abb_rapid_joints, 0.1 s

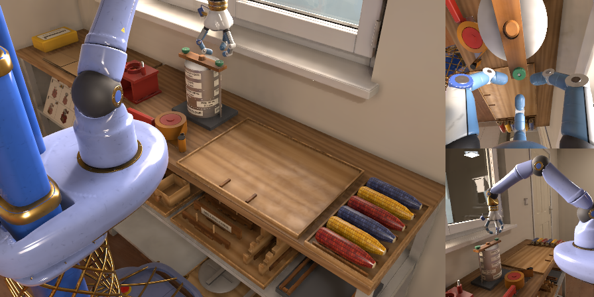R joints -25 37 -20 81 13 64 42, 582 110 1002, 1 -1 -100, 78 -63 1, 41, tips 0 -30 132, 24 13 132, -24 14 132. Torso joints 555. Base. Camera -382 -800 1591, 59 55 -59, 68 -74 -2
MoveAbsJ [-24.9,37.2,-19.7,80.8,12.8,63.9,42.1], vmax, fine, tool0;
g_MoveTo 41.0;
Set_thumb [0.0,-30.0,132.0];
Set_index [24.1,13.1,131.9];
Set_middle [-24.3,14.1,132.0];
Set_torso [554.6];
Set_base [0.0,0.0,0.0];

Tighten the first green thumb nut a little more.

MoveAbsJ [-24.9,37.2,-19.7,80.5,12.7,64.4,42.2], vmax, fine, tool0;
g_MoveTo 46.8;
Set_thumb [0.0,-31.6,132.4];
Set_index [26.9,14.9,132.3];
Set_middle [-27.0,15.5,132.6];
Set_base [0.0,-0.1,0.0];
